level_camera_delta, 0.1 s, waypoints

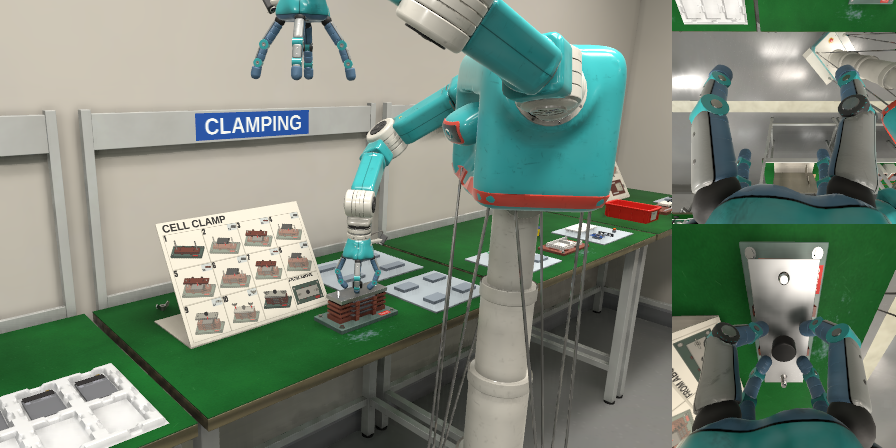R 65 522 1383, 0 100 0, -7 0 -100, 49, tips 0 -31 123, 32 0 123, 0 32 123, -32 0 123. L -51 -2 908, 0 100 0, 7 0 100, 126, tips 0 73 123, 73 0 123, 0 -73 123, -73 0 123. Base. Camera 614, 0 25 97, 100 -2 0

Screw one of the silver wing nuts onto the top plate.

R500479500500501500501t500500500i500500500m500501500r500500500 L500500500500500500500 B500500500
